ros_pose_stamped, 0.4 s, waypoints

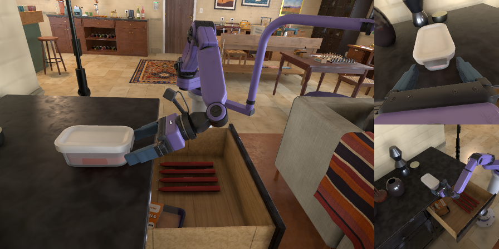R 571 210 276, 64 -65 -41, -71 -70 0, 94. Camera 843 595 594, -68 -56 -48, -66 75 6
pose: {position: {x: 0.5709, y: 0.2096, z: 0.2762}, orientation: {x: 0.776, y: -0.324, z: 0.499, w: 0.209}}
gripper: {position: 0.0940}

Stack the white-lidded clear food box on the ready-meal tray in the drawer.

pose: {position: {x: 0.6005, y: 0.1805, z: 0.2635}, orientation: {x: 0.741, y: -0.311, z: 0.551, w: 0.227}}
